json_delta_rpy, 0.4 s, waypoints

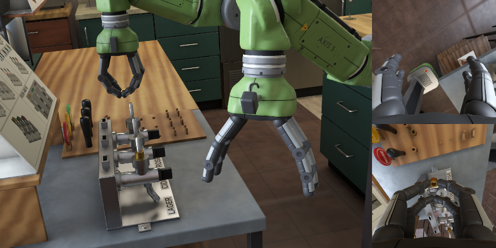R 600 -104 180, 2 1 -100, -98 20 -2, 11, tips 18 -13 146, 18 14 146, -18 6 143, -18 -6 143. L 422 360 168, 11 16 -98, 84 -54 0, 126, tips 18 74 147, 18 -74 147, -18 -74 147, -18 74 147. Base. Camera 607 924 501, -13 -92 -38, -98 17 -7

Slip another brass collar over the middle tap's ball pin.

{"right": {"position": {"x": 1.7, "y": 74.5, "z": 37.9}, "rotation": {"roll": 5.0, "pitch": -2.2, "yaw": -39.7}, "grip": 0.00, "thumb": {"thumb_x": 0.0, "thumb_y": 10.5, "thumb_z": -4.2}, "index": {"index_x": 0.0, "index_y": -14.6, "index_z": -6.0}, "middle": {"middle_x": 0.0, "middle_y": -5.3, "middle_z": -2.7}, "ring": {"ring_x": 0.0, "ring_y": 5.1, "ring_z": -2.6}}, "left": {"position": {"x": 0.0, "y": -0.2, "z": 0.1}, "rotation": {"roll": 0.0, "pitch": -0.1, "yaw": 0.0}}, "base": {"forward": 0.1, "left": 0.2, "turn_left": 0.0}}
